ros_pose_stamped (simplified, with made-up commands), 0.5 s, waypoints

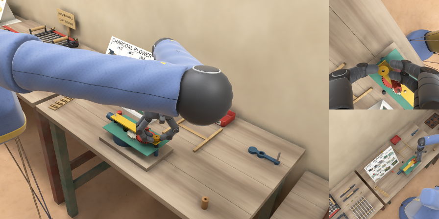R 555 -356 106, -5 2 -100, -82 57 5, 23, tips 0 -24 159, 15 21 160, -15 22 160. Base. Camera -59 -1086 889, 55 62 -56, 76 -65 4
pose: {position: {x: 0.5555, y: -0.3563, z: 0.1058}, orientation: {x: 0.463, y: -0.886, z: -0.019, w: 0.020}}
gripper: {position: 0.0232}
thumb: {thumb_x: 0.0000, thumb_y: -0.0243, thumb_z: 0.1586}
index: {index_x: 0.0152, index_y: 0.0210, index_z: 0.1596}
middle: {middle_x: -0.0152, middle_y: 0.0218, middle_z: 0.1602}
base: {forward: 0.0000, left: 0.0000, turn_left: 0.000}

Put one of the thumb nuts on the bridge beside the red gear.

pose: {position: {x: 0.5572, y: -0.3542, z: 0.1053}, orientation: {x: 0.716, y: -0.697, z: -0.027, w: 0.017}}
gripper: {position: 0.0223}
thumb: {thumb_x: 0.0000, thumb_y: -0.0216, thumb_z: 0.1576}
index: {index_x: 0.0152, index_y: 0.0204, index_z: 0.1596}
middle: {middle_x: -0.0152, middle_y: 0.0220, middle_z: 0.1601}
base: {forward: 0.0002, left: 0.0001, turn_left: 0.000}
